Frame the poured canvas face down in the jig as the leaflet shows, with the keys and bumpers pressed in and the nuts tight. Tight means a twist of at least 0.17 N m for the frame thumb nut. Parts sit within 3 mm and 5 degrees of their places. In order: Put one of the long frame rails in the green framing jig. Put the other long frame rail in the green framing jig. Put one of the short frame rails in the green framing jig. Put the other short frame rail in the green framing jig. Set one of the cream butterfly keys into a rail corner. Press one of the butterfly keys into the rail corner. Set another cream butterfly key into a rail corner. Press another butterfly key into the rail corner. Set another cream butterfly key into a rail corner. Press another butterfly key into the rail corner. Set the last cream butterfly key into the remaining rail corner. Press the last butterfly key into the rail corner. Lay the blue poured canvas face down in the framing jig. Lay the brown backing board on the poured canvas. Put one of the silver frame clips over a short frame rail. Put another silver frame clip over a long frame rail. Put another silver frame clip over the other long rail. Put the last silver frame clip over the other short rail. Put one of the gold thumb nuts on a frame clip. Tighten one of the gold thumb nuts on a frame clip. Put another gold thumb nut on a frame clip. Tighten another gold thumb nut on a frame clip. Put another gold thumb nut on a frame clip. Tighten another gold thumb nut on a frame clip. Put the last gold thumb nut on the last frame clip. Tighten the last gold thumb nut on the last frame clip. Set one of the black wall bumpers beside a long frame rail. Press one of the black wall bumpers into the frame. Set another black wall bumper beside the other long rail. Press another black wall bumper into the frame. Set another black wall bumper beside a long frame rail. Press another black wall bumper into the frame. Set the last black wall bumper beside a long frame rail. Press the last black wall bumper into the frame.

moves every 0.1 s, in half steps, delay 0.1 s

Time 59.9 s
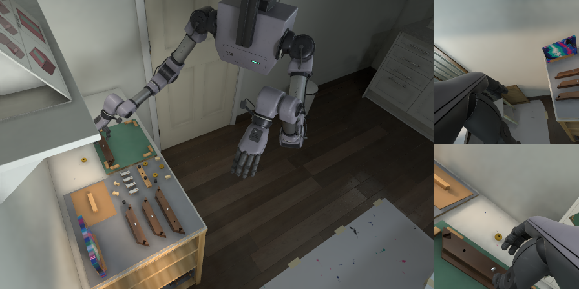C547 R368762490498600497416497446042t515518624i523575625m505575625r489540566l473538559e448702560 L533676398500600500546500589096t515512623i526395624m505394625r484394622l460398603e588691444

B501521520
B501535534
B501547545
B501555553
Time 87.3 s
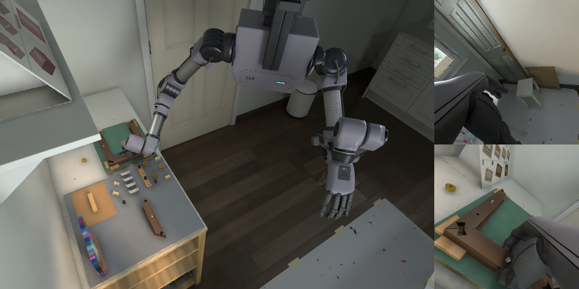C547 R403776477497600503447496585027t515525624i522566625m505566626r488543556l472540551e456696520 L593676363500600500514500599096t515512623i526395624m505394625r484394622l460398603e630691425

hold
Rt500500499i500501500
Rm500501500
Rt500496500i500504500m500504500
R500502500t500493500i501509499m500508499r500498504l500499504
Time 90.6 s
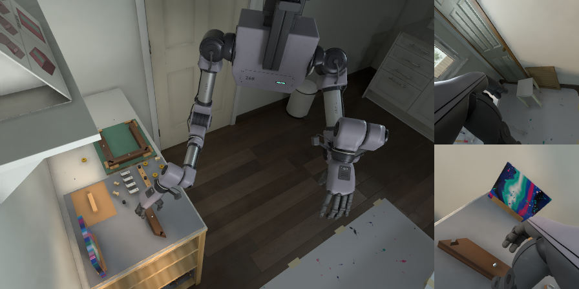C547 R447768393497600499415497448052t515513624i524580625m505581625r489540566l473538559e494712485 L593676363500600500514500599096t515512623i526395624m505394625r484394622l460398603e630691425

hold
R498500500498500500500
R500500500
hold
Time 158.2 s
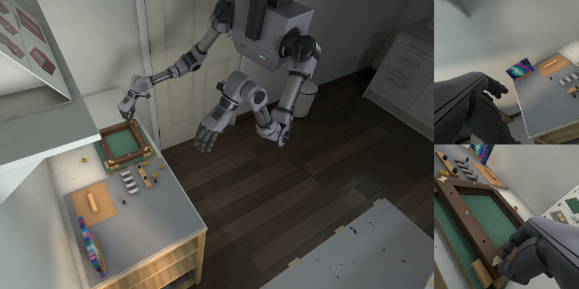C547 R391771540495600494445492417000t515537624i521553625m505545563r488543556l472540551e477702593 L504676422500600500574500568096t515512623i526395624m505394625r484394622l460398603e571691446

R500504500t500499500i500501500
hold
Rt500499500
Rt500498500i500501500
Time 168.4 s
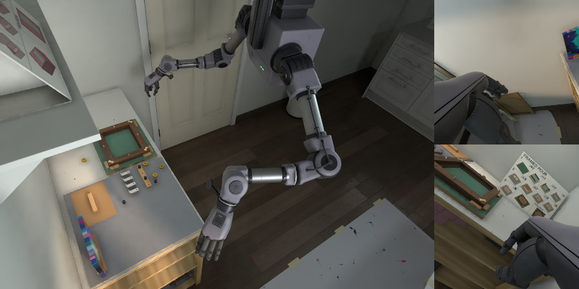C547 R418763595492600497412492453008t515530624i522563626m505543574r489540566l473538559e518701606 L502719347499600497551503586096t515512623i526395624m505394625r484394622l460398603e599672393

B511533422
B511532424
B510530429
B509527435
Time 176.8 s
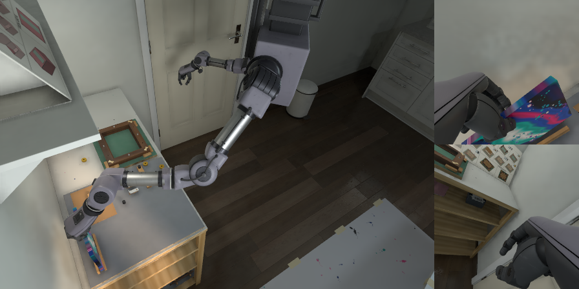C547 R462763627492600501400492497008t515530624i522563626m505543574r489540566l473538559e559701590 L398732354497600499584503554007t515465624i521443625m505443625r488459557l473462553e499686391

hold
B500498502
B501495508
B503489517
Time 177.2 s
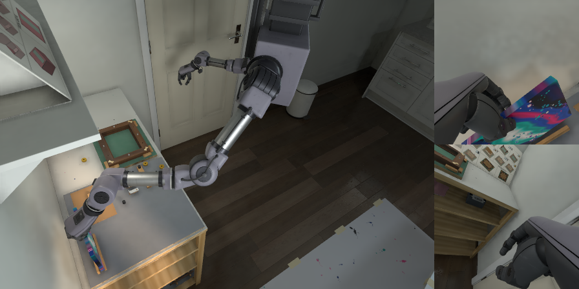C547 R461763627492600501400492497008t515530624i522563626m505543574r489540566l473538559e559701590 L399732354497600499584503554007t515465624i521443625m505443625r488457556l472461551e499686391

B504483526
B505477535
B507472543
B509468551
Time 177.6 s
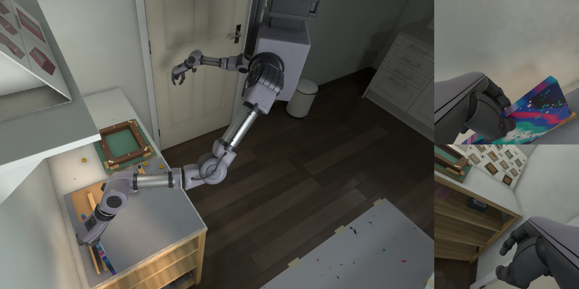C547 R449763626492600500401492488008t515530624i522563626m505543574r489540566l473538559e551701596 L411732348497600499579503561007t515465624i521443625m505443625r488457556l472461551e506686394

B510463558
B511459564
B512456569
B513453573
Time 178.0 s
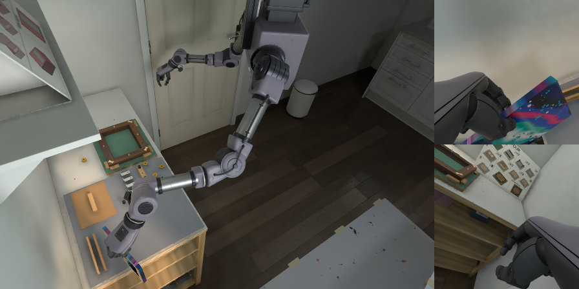C547 R425763620492600499405492471008t515530624i522563626m505543574r489540566l473538559e532701609 L437733340497600498567503574007t515465624i521443625m505443625r488457556l472461551e522685401

B515450578
B515449581
B515448582
L500498498498500500500 B515448582
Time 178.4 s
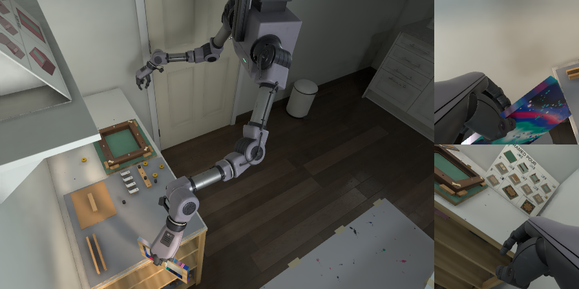C547 R396763606492600497414492449008t515530624i522563626m505543574r489540566l473538559e503701620 L473732337498600498548503588007t515465624i521443625m505443625r488457556l472461551e541686416

B516447582
B515448580
B514451577
B513454573
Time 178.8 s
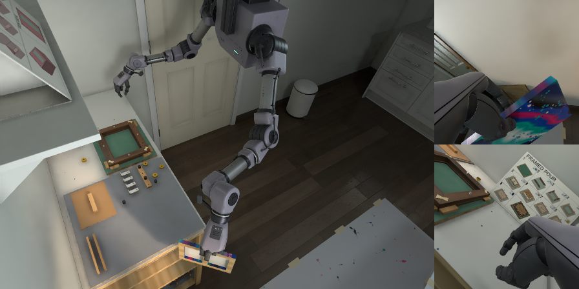C547 R369763585493600495429492430008t515530624i522563626m505543574r489540566l473538559e470701624 L510732343498600496525504597007t515465624i521443625m505443625r488457556l472461551e557686436

B513455571
B512459564
B510463558
B509467552
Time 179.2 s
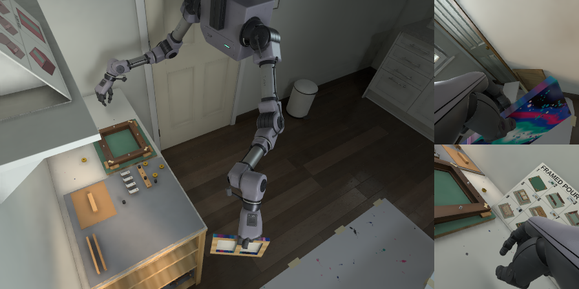C547 R352763562495600494445492417008t515530624i522563626m505543574r489540566l473538559e441701621 L539732354499600496505504600007t515465624i521443625m505443625r488457556l472461551e566686455

B507473543
Lt504470486i499517492m500517490l500499499 B505478535
B504482527
B503488519
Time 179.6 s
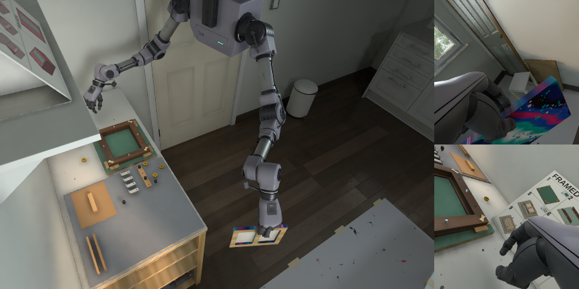C547 R345763548495600493455492411008t515530624i522563626m505543574r489540566l473538559e424701616 L555732362500600496493504600007t515465624i521443625m505444625r488457556l472460551e570686469

B501494509
hold
hold
hold
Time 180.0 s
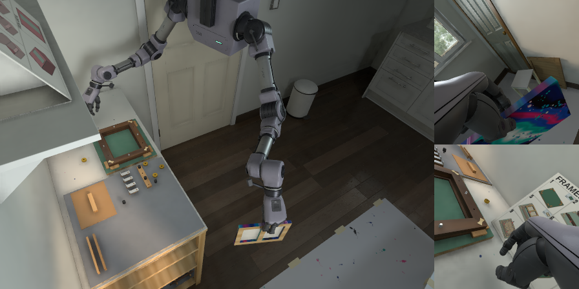C547 R343763544496600493458492410008t515530624i522563626m505543574r489540566l473538559e419701614 L559732366500600496490504599007t515465624i521443625m505444624r488457556l472460550e571686473

hold
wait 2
Rt499494501i501507501m500500505
Rt499481503i502521503m500503523
Rt500468501i503533500m500525543
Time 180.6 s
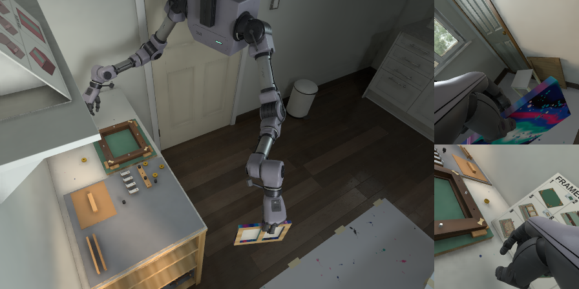C547 R343763544495600493458492410014t515527625i522568627m505543578r489540566l473538559e419701615 L559732366500600496490504599007t515465624i521443625m505444624r488457556l472460550e571686472

Rt501467498i503531497m500557542
Rt501476496i502521496m500557524
Rt500488497m500533505
Rm500513500
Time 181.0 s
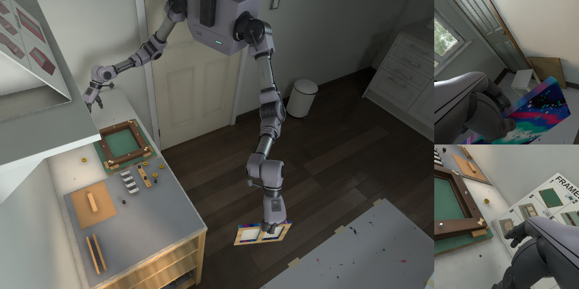C547 R343763544495600493458492410091t515492624i526603625m505593626r489540566l473538559e419701615 L559732366500600496490504599007t515465624i521443625m505444624r488457556l472460550e571686472

hold
Rm500503500
hold
Rt500507502i500499501m500499500 L498498500
Rt500510502i500495501m500495500 L487496507498506500500
Rt500512501i499492500m500492500 L470494517496514500500
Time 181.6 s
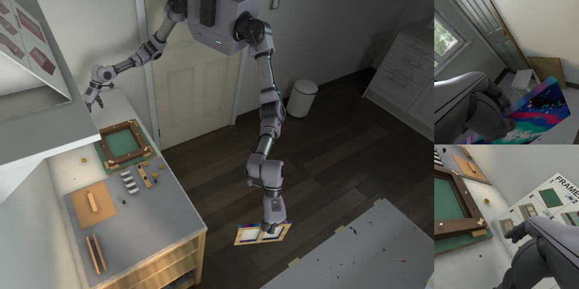C547 R343763544495600493458492410096t515488623i526604625m505606625r489540566l473538559e419701615 L559732366500600496490504599007t515465624i521443625m505444624r488457556l472460550e571686472

Rt500511500i499491500m500490500 L447488531494524501500
Rt500510500i499491500m500490500 L426482542494532501500
Rt500510500i499490500m500489500 L412480549492536501500
Rt500510500i499490500m500489500 L409480553492538501500
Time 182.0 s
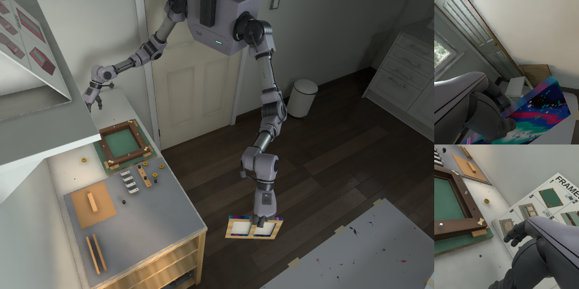C547 R343763544496600493458492410074t515505625i525592626m505595625r489540566l473538559e419701615 L548730372499600492506508600007t515465624i521443625m505444624r488457556l472460550e574689478

Rt500511500i499490500m500489500 L411484553492536503500
R502500498t500510500i499490500m500490500 L411484551492536505500
R505492487498500496500t500509500i499489500m500490500 L411486551494538505500
R511482473497500490500t500502500i500495500m500493500 L411484551494540505500
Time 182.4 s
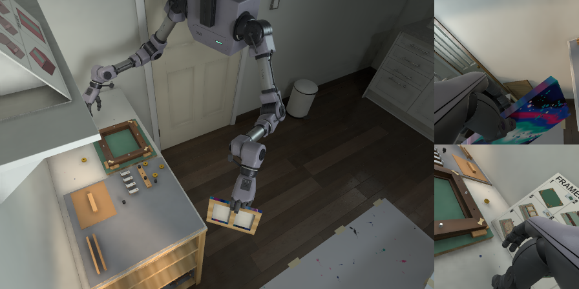C547 R343763544495600493458492410047t515518625i523579626m505581626r489540566l473538559e419701614 L529726383495599486532515594007t515465624i521443625m505444624r488457556l472460550e574695484

R521468452494498484500t500503500i500495500m500495500 L413484551492538505500
R533460432492498479500t500501500i500498500m500499500 L415482553492538505500
R539452424489498473500t500506499i500495499m500498499r500500499l500500499 L415482553495538507500
R539450424489498473500t500501500i500499500m500497500r500500501l500500501 L416482547495538509500
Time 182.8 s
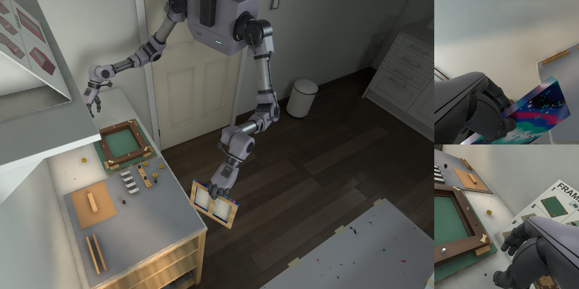C547 R348757534507599489458493410035t515522625i523571626m505573625r489540566l473538559e418702609 L510723394489598483557521580007t515465624i521443625m505444624r488457556l472460550e569699489

R539450424489498473500r500500501l500500501 L414482545495538509500
R539450424491498473500 L412482545495538507500
R540450422491498471500 L410480545495538507500
R541452424489498473500 L414482545497536508500
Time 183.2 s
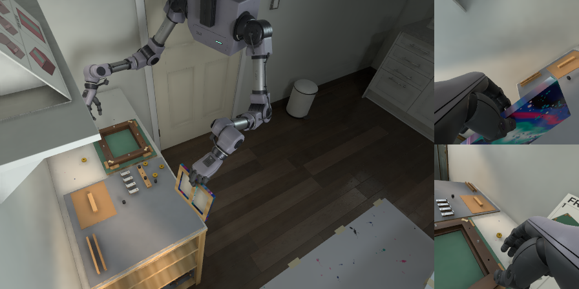C547 R358746517527595482458495409032t515523625i523570626m505570625r489540566l473538560e417701598 L491719404479596483576527560007t515465624i521443625m505444624r488457556l472460550e560703492

R542452421489498473500l500500499 L412482549497538508500
R539454424489498473500 L414480547497538508500
R538452422489498473500 L410478547499538510500
R538452422491498473500 L412480549499536510500
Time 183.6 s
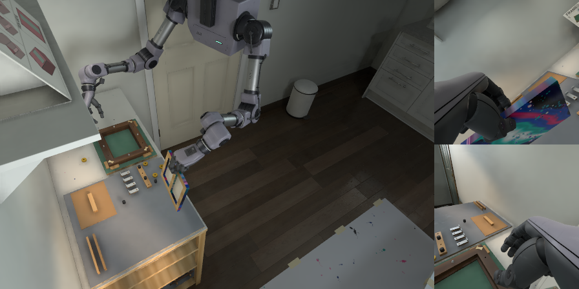C547 R367735500546586476458496409032t515523625i523570626m505570625r489540566l473538559e417699586 L472715415470594487587533536007t515465624i521443625m505444624r488457556l472460550e547704493

R540450422491498473500 L412480549499538510500
R539450424489500473500 L416482547499538508500
R540452422489500473500 L416482547499536508500
R538454422489498473500 L416482547501536510500
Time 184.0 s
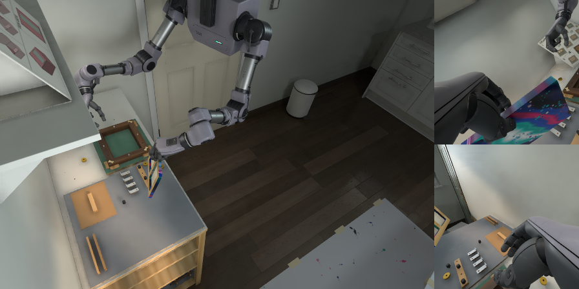C547 R377724483562572470459498409032t515523625i523570626m505570625r489540566l473538559e417695573 L452711425461592496592539510007t515465624i521443625m505444624r488457556l472460550e533702492

R538452422489498473500 L414482545503538510500
R537454426491498475500 L414484541503538508500
R539462430492498477500 L416484541501536508500
R540472436492500481500 L420482540501534510500
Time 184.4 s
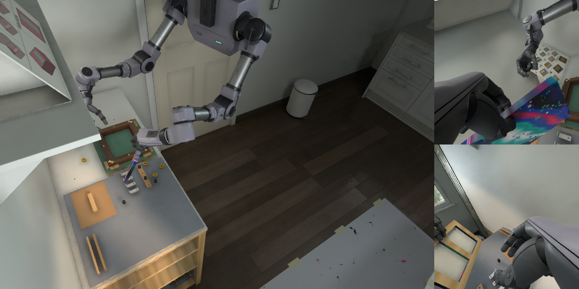C547 R386713466576556467460500408032t515523625i523570626m505570625r489540566l473538559e417689561 L433708436456589508588545485007t515465624i521443625m505444624r488457556l472460550e517696491

R543492449495500486500 L435486535503528508500
R545510463497500492500 L454490525502520504500
R536516478 L477494514500510502500
R525514487
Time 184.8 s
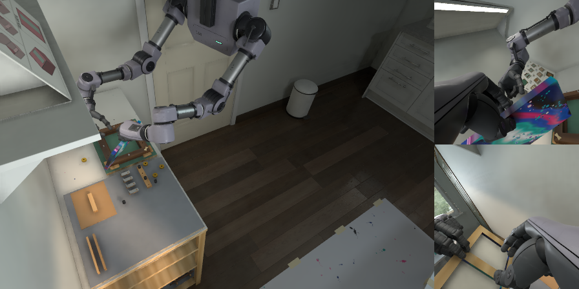C547 R395710454582546465461501408032t515523625i523570626m505570625r489540566l473538559e420685553 L419705443454587519581549467007t515465624i521443625m505444624r488457556l472460550e506687488

R511508493
hold
R500500500
hold
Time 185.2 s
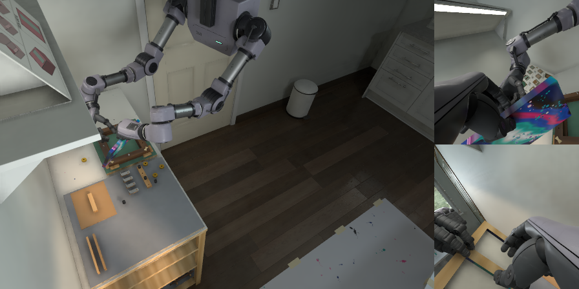C547 R399712452582546465461501408032t515523625i523570626m505570625r489540566l473538559e423686552 L418704444454587519580550466007t515465624i521443625m505444624r488457556l472460550e505687488

hold
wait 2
R500500502
hold
hold
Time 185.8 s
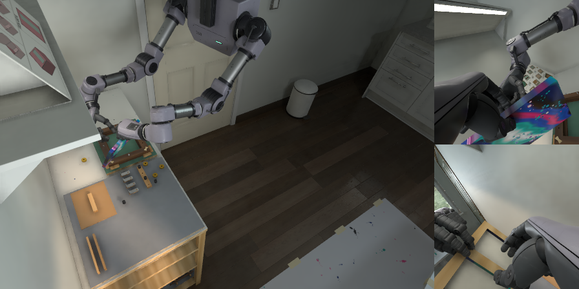C547 R399712453582546465461501408032t515523625i523570626m505570625r489540566l473538559e423686552 L418704444454587519580550466007t515465624i521443625m505444624r488457556l472460550e505687488

hold
R504502496
R511506491
R521510486
R528514483498498500500
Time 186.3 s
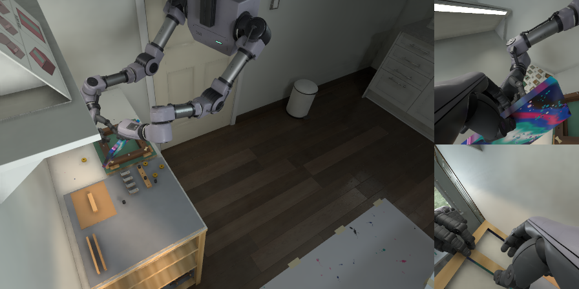C547 R400713451582546465461501408032t515523625i523570626m505570625r489540566l473538559e424686552 L418704444454587519580550466007t515465624i521443625m505444624r488457556l472460550e505687488

R530516483
R529516485
R523514490
R519510490
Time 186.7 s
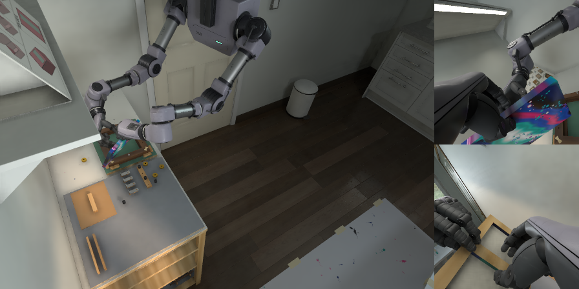C547 R406717448582546466461500408032t515523625i523570626m505570625r489540566l473538559e427687550 L418704444454587519580550466007t515465624i521443625m505444624r488457556l472460550e505687488

R511506493
R506504497
R502502500 Lt505470487i499516493m500518490
hold
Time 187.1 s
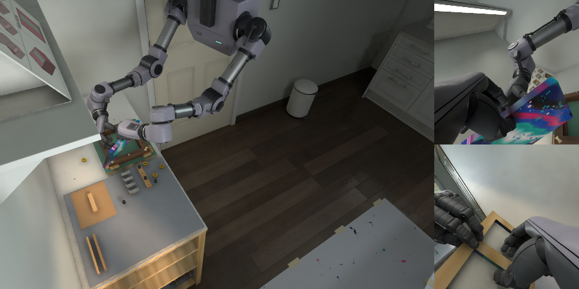C547 R409718447582546466461500408032t516523625i523570626m505570625r489540566l473538559e429687549 L418704444454587519580550466007t514465624i521444625m505444624r488457556l472460550e505687488

Rt499503500i500497500m500498500
Rt500506500i499494500m500495500
Rt500506500i499494500m500495500
Rt500506500i499494500m500495500
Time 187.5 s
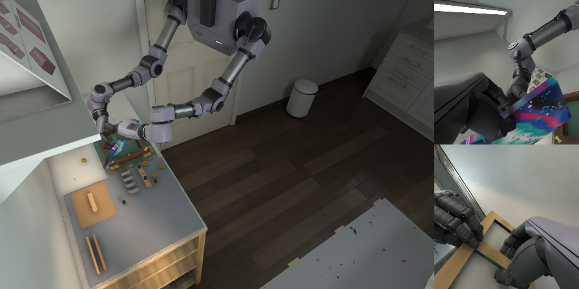C547 R409718447582546466461500408025t515527625i522566626m505567625r489540566l473538559e429687549 L418704444454587519580549466007t515466624i521444625m505444624r488457556l472460550e505687488

Rt500505500i499494500m500495500
Rt500506500i499493500m500495500
Rt500501499i500499499m500494499
Rt500506498i500496498m500498499r500500499
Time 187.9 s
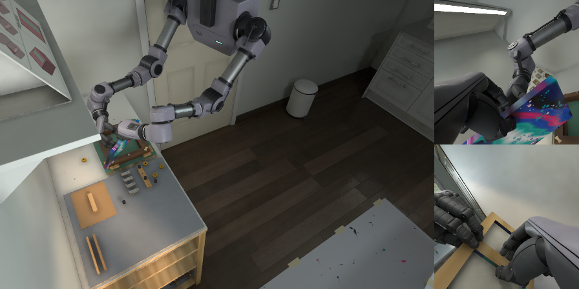C547 R409718447582546466461500408017t515530626i522561627m505562626r489540566l473538559e429687549 L418704444454587519580549466007t515466624i521444625m505445624r488457556l472460550e505687488

Rt501511497i500494498m500498498r500500498l500500499
Rt501516496i499492498m500496498r500500497l500500497
Rt501514496m500495498r500500497
Rr500500497l500500498
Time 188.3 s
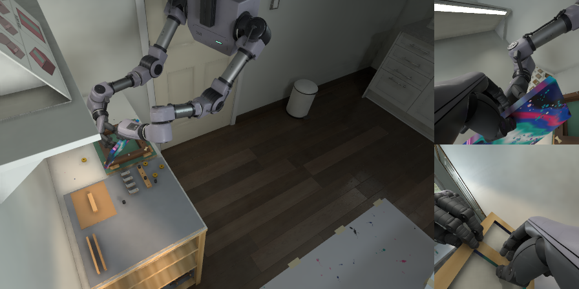C547 R409718447582546466461500408015t515531625i522561626m505562625r489540564l473538557e429687549 L418704444454587519580549466006t515465624i521444624m505445624r488457556l472460550e505687488

Rr500500497l500500498
Rr500500497l500500498 L500500500t502477491i499512495m500512493
Lt501492498i500504499m500504498
Rr500501497l500501498 Lt500501500i500499500m500499500
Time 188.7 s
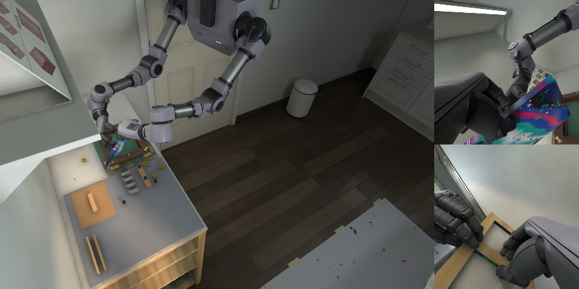C547 R409718447582546466461500408015t514532624i522561626m505562625r489541560l473538555e429687549 L418704444454587519580550466007t515466624i521444625m505445624r488457556l472460550e505687488

hold
hold
Rt502512497r500501498l500501498 Lt500500499i500500499m500500499
Lt500501499i500498499m500498499
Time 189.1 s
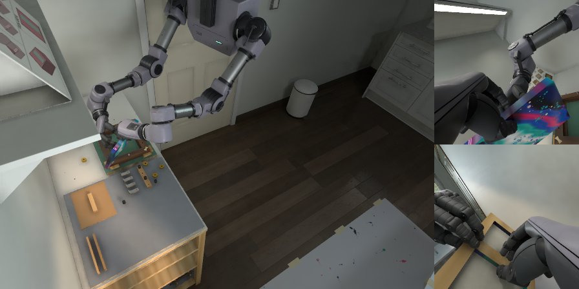C547 R409718447582546466461500408015t514532624i522561626m505562625r488542557l473539553e429687549 L418704444454587519580550466012t515469624i521441625m505443625r488457556l472460550e505687488

Lt500504500i501493500m500492500r500501503l500501503
Lt500508500i501488500m500487500r500502506l501502505
Lt500509500i501490501m500489501r500503507l501502506
Lt500505500r500501505l500501505
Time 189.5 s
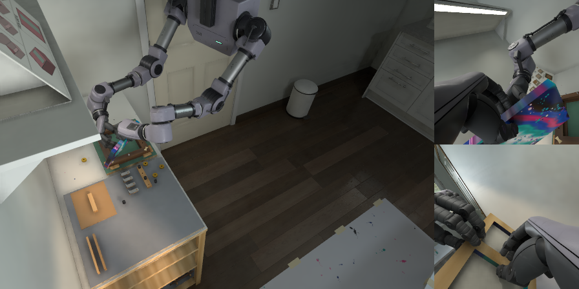C547 R409718447582546466461500408014t515532625i522561626m505561625r488542556l472539551e429687549 L418704444454587519580550466028t515475624i522432625m505432624r488459560l473462554e505687488

Lr500500504l500500504
Lt500499500l500500502
L500496500
L502492498
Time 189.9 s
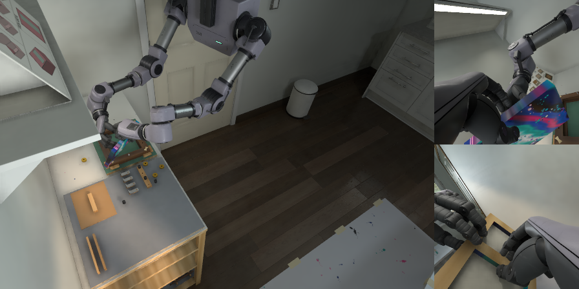C547 R409718447582546466461500408014t515532625i522561626m505561625r488542556l472539551e429687549 L418704444454587519580550466034t515478624i523429625m505429625r489460565l473462559e505687488

R498502500 L508486497l500500501
R496506502 L512478495
R496508502 L518470494
R496508502 L519464492
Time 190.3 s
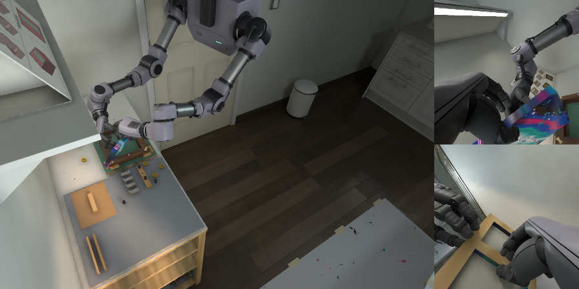C547 R408719447582546466461500408014t515532625i522560626m505561625r488542556l472539551e429687549 L420700443454587519580550466034t515477624i523429625m505429625r489460566l473462560e506687487

R496508502 L516470494
R494508503 L510480497
L506490497
hold
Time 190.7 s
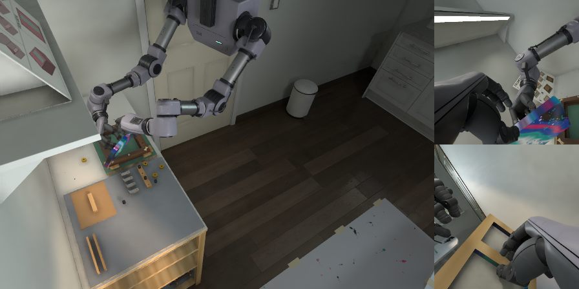C547 R407721448582546466461500408013t515532625i522560626m505561625r488542556l472539551e428687549 L423695442454587519580550466034t515477624i523429625m505429625r489460566l473462560e508687486

hold
hold
R499506508500496504500 L516506500500494498500
R496512519503492510500 L538516498499486494500
R491520531506486516500 L566528497499478490500
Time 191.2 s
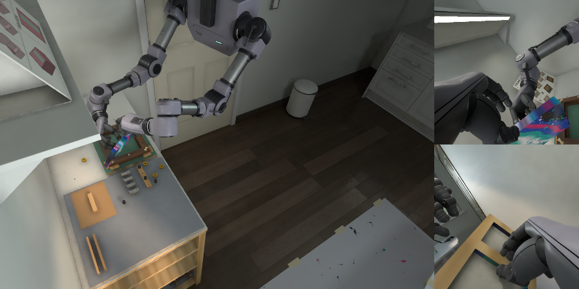C547 R407721448582547466462499407013t515532625i522560626m505561625r488542556l472539551e428687549 L424695442454587518581549468034t515477624i523429625m505429625r489460566l473462560e509688486

R486524540506480521500 L584532496497470488500
R483526546505476526500t503512497r500501500l500501499 L596534494497466488500
R483528550505476528500 L598536494499466486500
R487526548503476528500 L594534495499466486500
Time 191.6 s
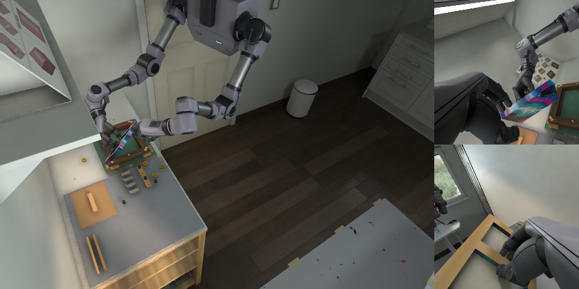C547 R404726457577560479475498403013t515533625i522560626m505561625r488543556l472540551e425687551 L442702441459591507590542485034t515477624i523429625m505429625r489460566l473462560e523700493

R484526546503476528500 L596534494499464486500
R485528548501476526500 L594536497501466486500
R483528548499476528500 L596538494502466484500
R485528548499476528500 L594540495503466486500
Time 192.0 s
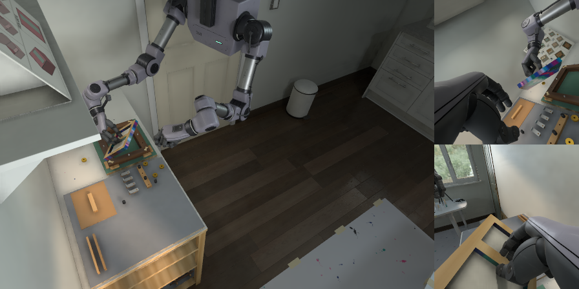C547 R401733468566575493493496400013t516533625i522560626m505561625r488543556l472540550e424688553 L463709439468595497594533509034t515477624i523429625m505429625r489460566l473462560e541707501

R487526548499476526500 L594540493503466486500
R486524546497476526500 L596540492505466485500
R485526548495476527500 L600540492507464485500
R487526548492476525500 L600540492507464487500
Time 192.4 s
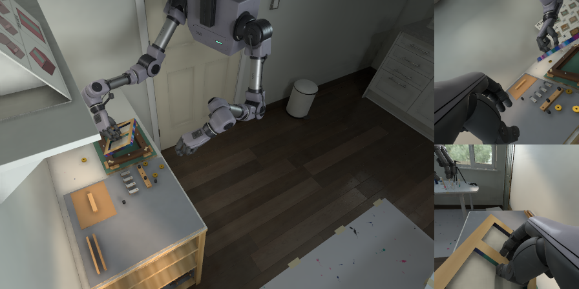C547 R397739479549587501512495401013t516533625i522560626m505561625r488543556l472540550e425692558 L484718438479598493591522534034t515477624i523429625m505429625r489460566l473462560e561709506

R489528547492478525500 L598538490507466487500
R488528545490478525500t501511496 L596538490507466487500
R486528546490476525500 L599540488507466487500
R487528548488476525500 L598540490509466489500
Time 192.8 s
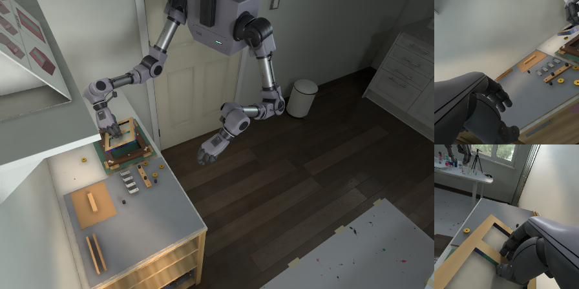C547 R393746489531595502530492405013t516533625i522560626m505561625r488543556l472540550e427697565 L506726436490599494581511558034t515477624i523429625m505429625r489460566l473462560e583703509

R488526545488478523500 L589536489509468491500
R488530545490480519500 L570528493507474491500
R488534537491484515500 L548518497503482494500
R492536521495492509500 L522508498502492498500
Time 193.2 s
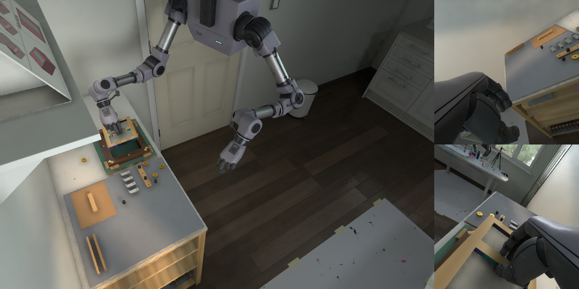C547 R390751498515599498545492411013t515533624i522560626m505561625r488543556l472540550e428702574 L524733434497600499567502574034t515477624i523429625m505429625r489460566l473462560e601692509

R497540508496496504500
R500542502
R500538500
R500530500
